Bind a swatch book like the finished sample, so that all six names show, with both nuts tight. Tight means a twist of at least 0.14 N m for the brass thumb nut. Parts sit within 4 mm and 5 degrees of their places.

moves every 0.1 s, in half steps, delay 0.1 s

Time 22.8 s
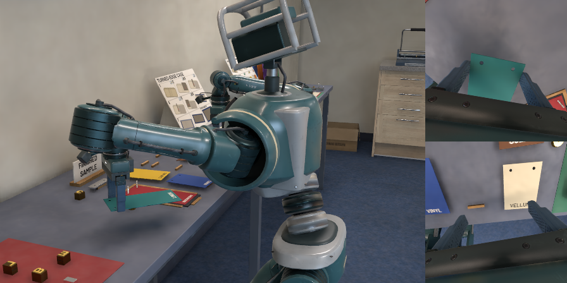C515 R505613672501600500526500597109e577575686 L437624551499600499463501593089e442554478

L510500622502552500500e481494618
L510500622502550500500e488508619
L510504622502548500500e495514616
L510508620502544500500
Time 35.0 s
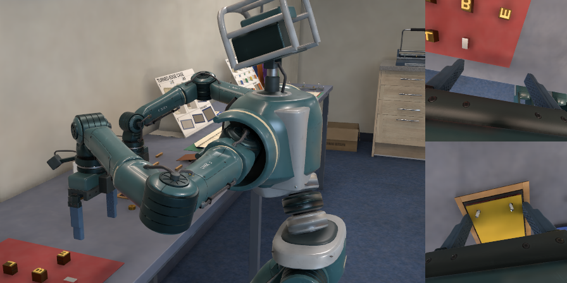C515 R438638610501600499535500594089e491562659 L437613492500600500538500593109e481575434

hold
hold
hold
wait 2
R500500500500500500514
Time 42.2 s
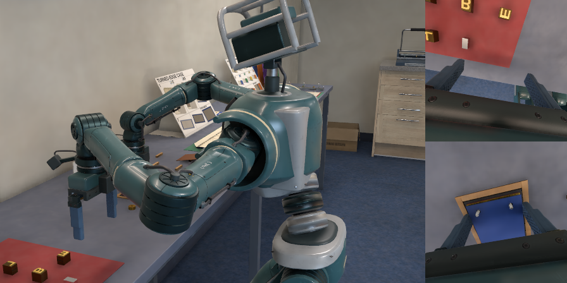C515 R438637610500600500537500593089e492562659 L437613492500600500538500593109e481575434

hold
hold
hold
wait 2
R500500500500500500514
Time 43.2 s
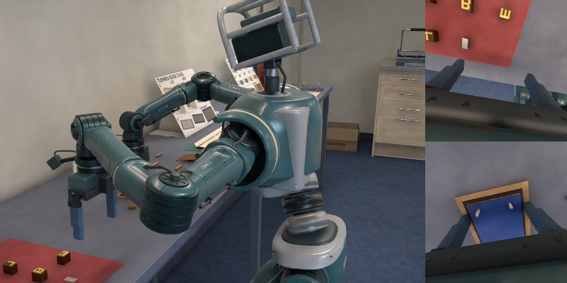C515 R438637610501600500536500593098e491562659 L437613492500600500538500593109e481575434

R502482502
R505452505500500500511
R520438526
R544444557
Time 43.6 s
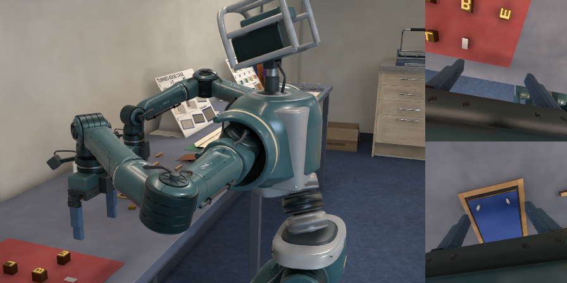C515 R439630611500600500536500593098e493560660 L437613492500600500538500593109e481575434

R561464579
R568482588
R571496589
R573500593502502498500e594502556
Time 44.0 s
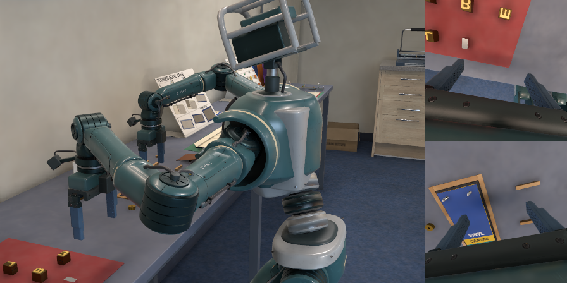C515 R452624629500600500536500593107e507556673 L437613492500600500538500593109e482575434

R571500591
R571500591500502500500
R573500593
R573500591
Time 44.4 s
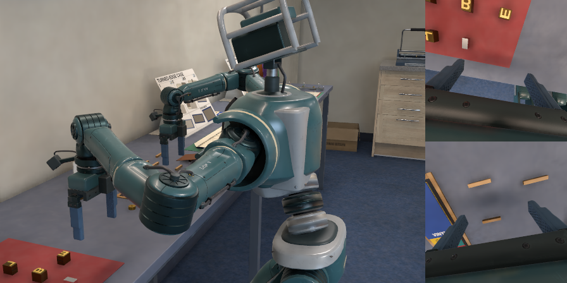C515 R467624649500600500537500593109e529558685 L437613492500600500538500593109e482575434

R571500589
R571500591500502498500
R573502591
R573504591
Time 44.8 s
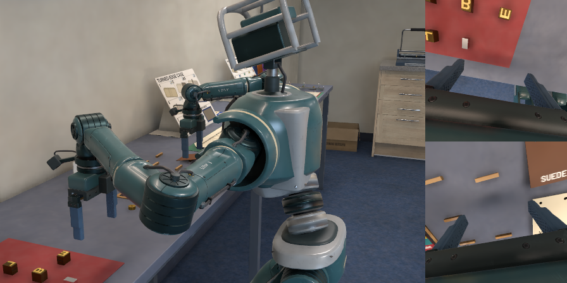C515 R482624669500600500538500592109e552565689 L437613492500600500538500593109e482575434

R568506588
R561510581
R551514566
R539514549
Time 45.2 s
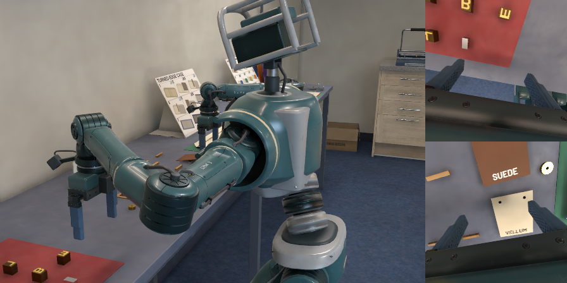C515 R496625687500600500538500592109e570573688 L437613492500600500538500593109e482575434

R524508529
hold
R500500502
hold
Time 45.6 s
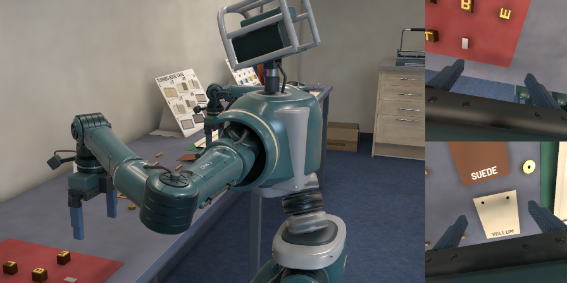C515 R500627693500600500538500592109e575575686 L437613492500600500538500593109e481575434

R500502500500502500491
R502516500
R504536497
R504546497500502502500
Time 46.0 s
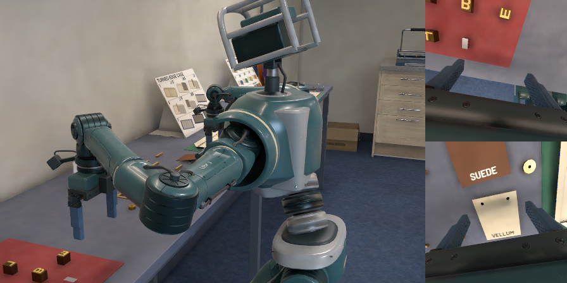C515 R500629693500600500539500592100e575575686 L437613492500600500538500593109e481575434

R502542500
R502530502
R500516500
R500506500
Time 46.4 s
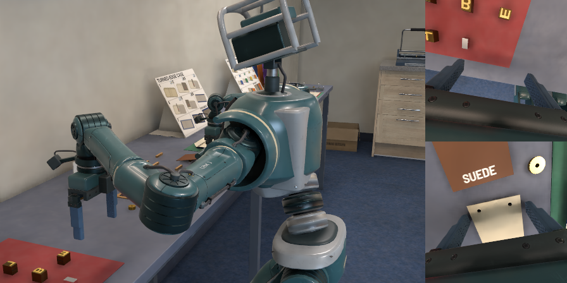C515 R501637692500600500540500592100e576576686 L437613492500600500538500593109e481575434

hold
hold
R500500500500500500477
hold
hold
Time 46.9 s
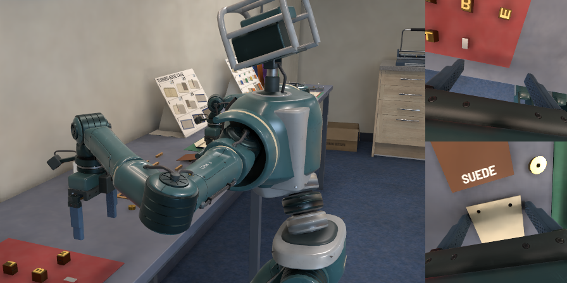C515 R501638692499600500540500592094e576576686 L437613492500600500538500593109e481575434

hold
hold
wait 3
R497470496
R490442489
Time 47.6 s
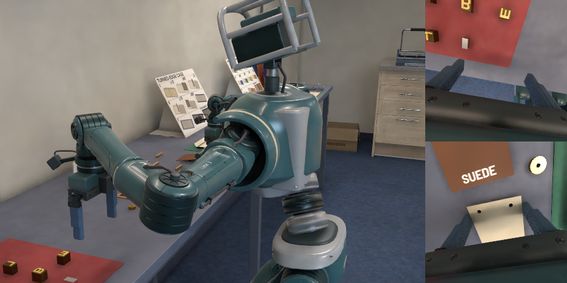C515 R501638692499600500540500592089e576576686 L437613492500600500538500593109e481575434

R473434463
R451446436500498498500
R436466416e429460516 Le500500502
R431488408e421454513
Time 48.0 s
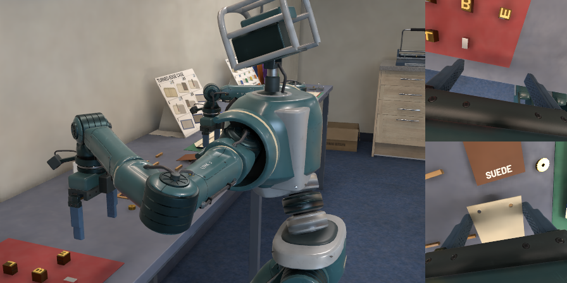C515 R495625685500600501539500592089e571573688 L437613492500600500538500593109e481575434

R431496408e414458507
R431502406500498500500e407462502
R429502407e398462493
R429502405498498500500e395466486
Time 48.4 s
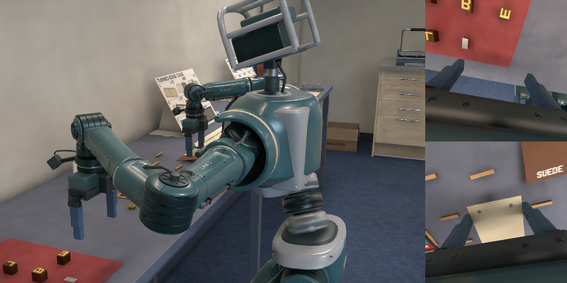C515 R481624665501600501538499592089e552564689 L437613492500600500538500593109e481575434

R431500406498498500500e396470478
R431500404
R429500407500498502500
R429502405
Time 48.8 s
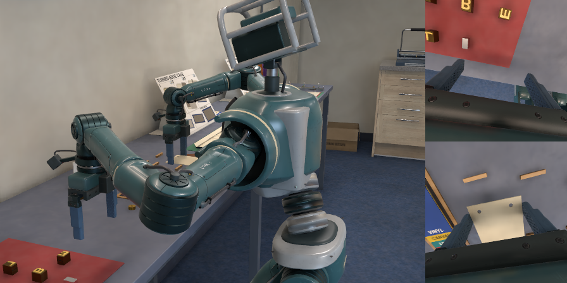C515 R466624644501600501537499593089e528557684 L437613492500600500538500593109e481575434

R431504406498498500500
R431508408498498500500
R438516415e417500437
R443522423
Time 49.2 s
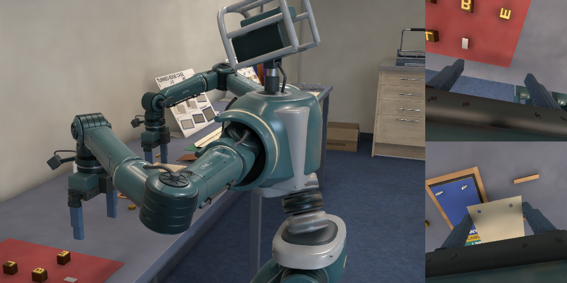C515 R451625623502600500536499593089e506556672 L437613492500600500538500593109e481575434

R456524441
R471520462
R485512482
R495504495500498500500
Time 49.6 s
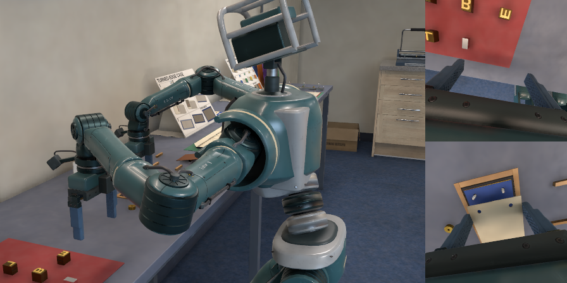C515 R442630610501600500536499593089e494558661 L437613492500600500538500593109e481575434

R500500500500498500500
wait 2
R500500500
R498502500
R492502503
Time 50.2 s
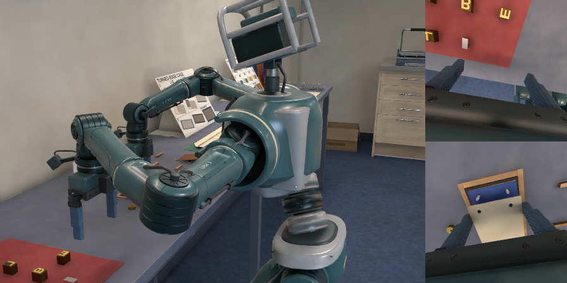C515 R441630609501600500535500594089e493558660 L437613492500600500538500593109e481575434

R491504505
R491504505
R490504503
R490504503
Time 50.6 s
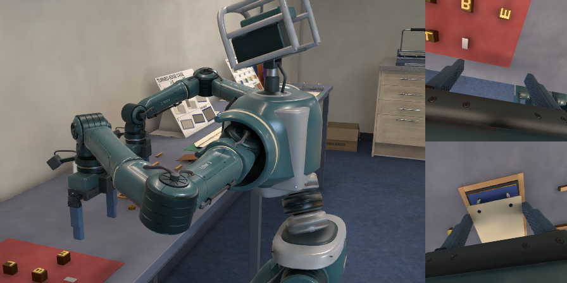C515 R440631610501600500535500594089e493559660 L437613492500600500538500593109e481575434

R490504503
R491504505
R494508503
R498510500
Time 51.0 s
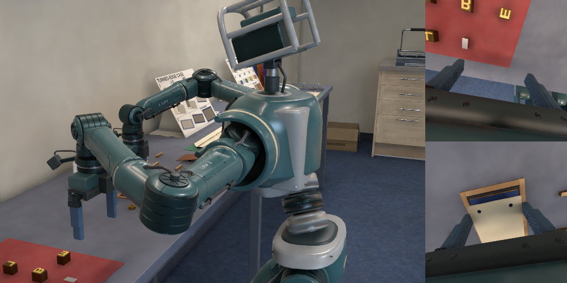C515 R438632610501600500535499594089e492560659 L437613492500600500538500593109e481575434

R500512500
R500512500
R500512500500500498500
R500512500
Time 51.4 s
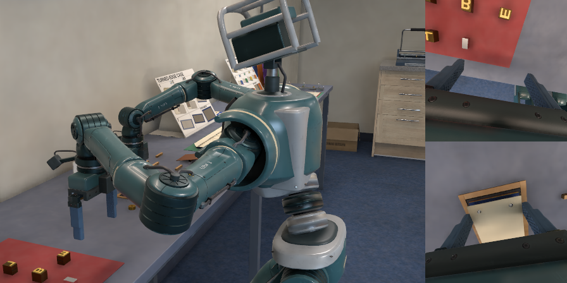C515 R437634610501600500535499594089e492561659 L437613492500600500538500593109e481575434

R500512500
R500510500
R502510500
R502508500
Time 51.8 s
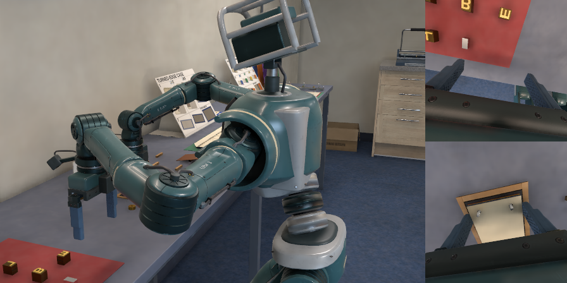C515 R437636610502600500535499594089e491562659 L437613492500600500538500593109e481575434

hold
R500500500
hold
hold
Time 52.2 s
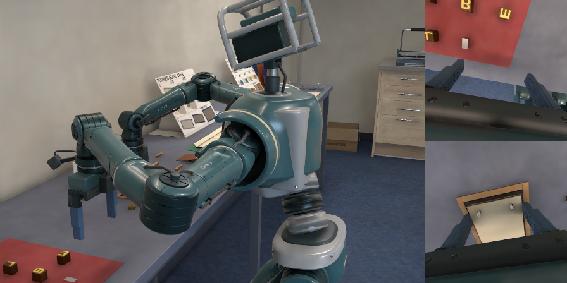C515 R437637610501600500535500594089e491563659 L437613492500600500538500593109e481575434

hold
hold
hold
R502500500500500500514
R502500500500500500509
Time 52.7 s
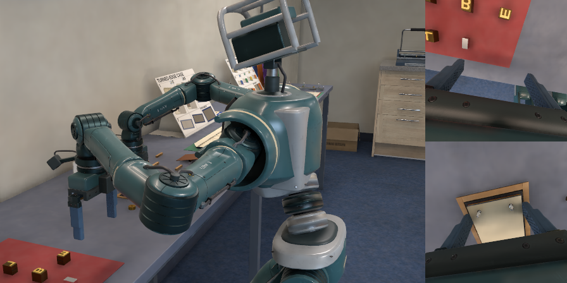C515 R437637610502600500535499594089e491563659 L437613492500600500538500593109e481575434

hold
hold
R501482504
R503452510
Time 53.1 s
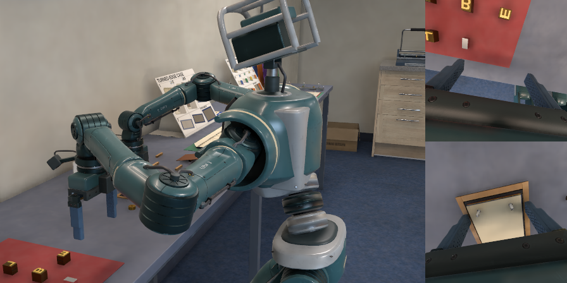C515 R438636610502600500535499594098e491563659 L437613492500600500538500593109e481575434

R513438535500498500511
R528446571
R540466600
R545484611498500500500
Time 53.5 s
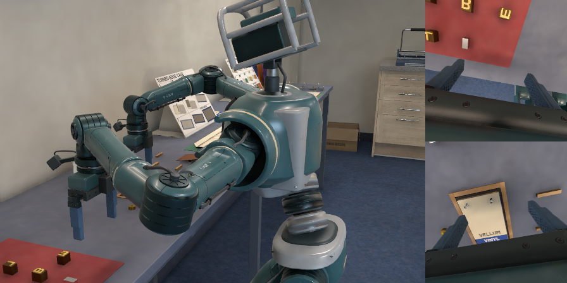C515 R442625621502600500534499594109e497558665 L437613492500600500538500593109e481575434

R545496613
R546502615e584502553
R546502615e583506545
R545500611e578512538
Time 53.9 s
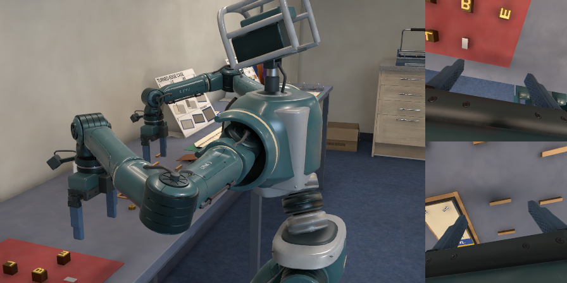C515 R451624646501600499534500594109e515558678 L437613492500600500538500593109e481575434

R545500613502500500500e577514532
R546500615e574514526
R545502613500498500500e569516521
R545504613e563516516
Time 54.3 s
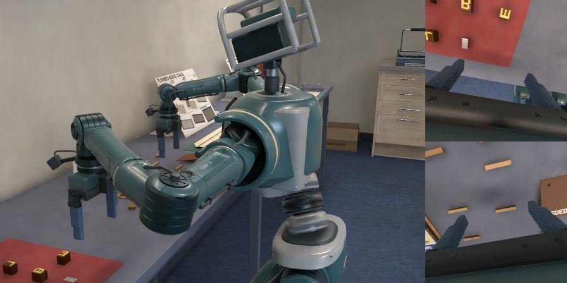C515 R460624671501600500534500594109e532561686 L437613492500600500538500593109e481575434

R545508609e554516511
R542512603e545516508
R536514588502500502500e533514506
R527514565e521510503
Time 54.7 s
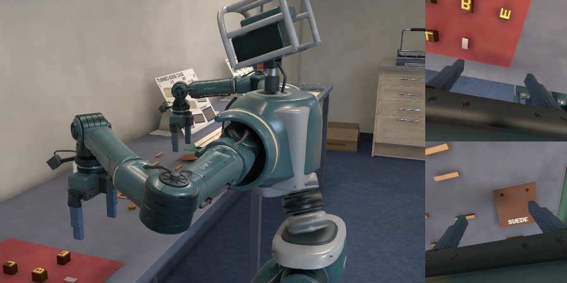C515 R469626694500600499533501594109e543565689 L437613492500600500538500593109e481575434

R516510540e510504501
R506504517
hold
hold
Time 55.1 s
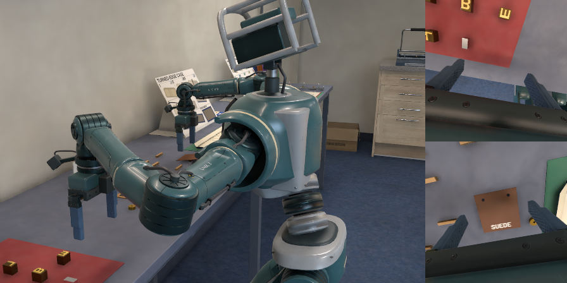C515 R472628702500600500533500594109e546566689 L437613492500600500538500593109e481576434

hold
R498512500497502490491
R498524502492502483500
R498530502491502479500
R500530500493504481500
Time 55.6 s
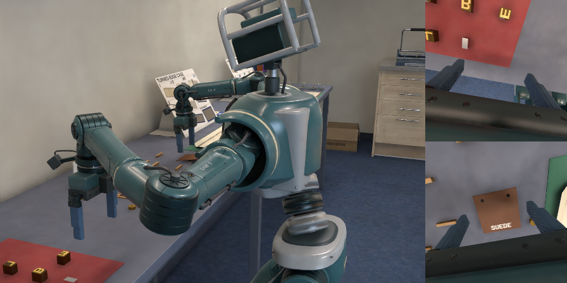C515 R472630702506600497534500594100e542566689 L437613492500600500538500593109e481576434

R500534500496502488500
R502538500
R502526502
R500512500
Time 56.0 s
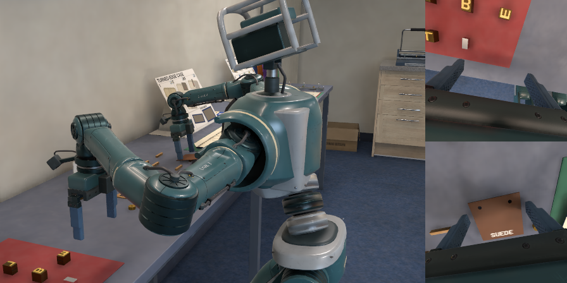C515 R472637702515599494535500594100e535568688 L437613492500600500538500593109e481576434

hold
hold
hold
R500500500500500500477
hold
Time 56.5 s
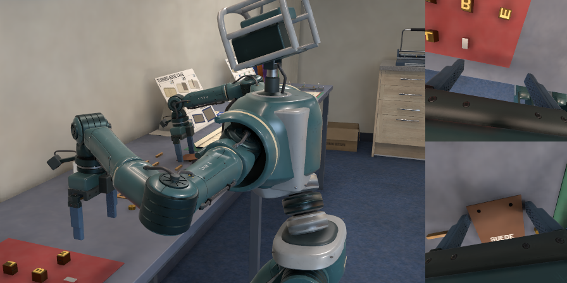C515 R472639702515599494535500594100e535569688 L437613492500600500538500593109e481576434

hold
hold
hold
hold
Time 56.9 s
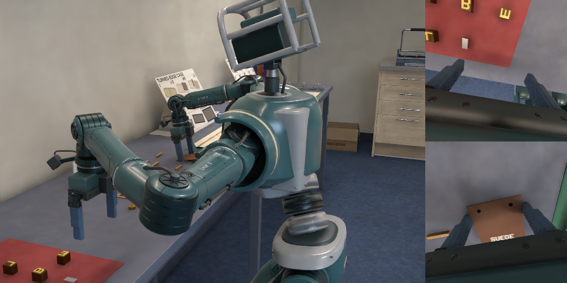C515 R472639702515599494535500594089e535569688 L437613492500600500538500593109e481576434

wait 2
R500470498
R497442490
R485432464
R475440433500500502500
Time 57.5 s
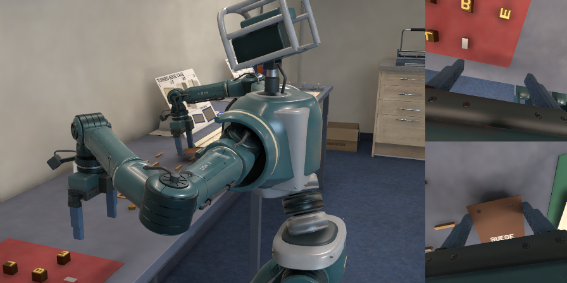C515 R471631700515599494535500594089e536567688 L437613492500600500538500593109e481576434

R468460409503500504500
R466482398503500504500
R464496394501500504500e473486492
R461500392501500506500e464484489
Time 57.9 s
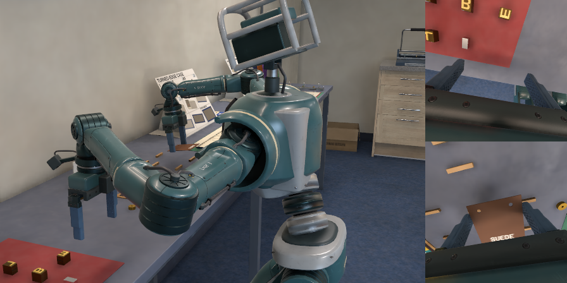C515 R465624680512599496535499594089e534563687 L437613492500600500538500593109e481576434

R461500392501500508500e460484485
R461500392501500506500
R462500394501500506500
R464500394501500506500
